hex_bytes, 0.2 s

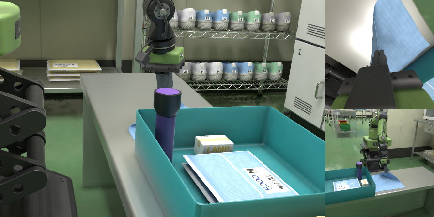R 30 320 1037, 15 98 16, 94 -9 -34, 3. Camera 400, 2 33 95, 100 -7 0

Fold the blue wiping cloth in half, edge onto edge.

71C9067FC7D288DBD1EFE
